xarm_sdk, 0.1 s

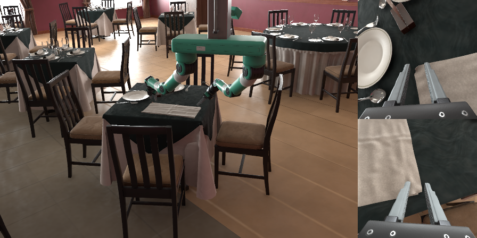R 415 237 786, 17 63 -76, 96 -27 0, 32. L 418 622 791, 58 18 -80, -8 -96 -28, 32. Base. Camera -1861 -416 1757, 85 31 -42, 33 -94 -4
right.set_servo_cartesian([415.3, 237.0, 786.4, -179.8, -40.6, 74.4])
right.set_gripper_position(342)
left.set_servo_cartesian([417.9, 622.3, 791.3, -160.9, -32.4, -15.2])
left.set_gripper_position(345)
base.move(0.0, 0.0, 0.0)

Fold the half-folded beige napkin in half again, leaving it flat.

right.set_servo_cartesian([365.7, 220.0, 798.6, -180.0, -38.5, 79.9])
right.set_gripper_position(374)
left.set_servo_cartesian([410.3, 558.5, 813.2, -166.6, -32.6, -16.4])
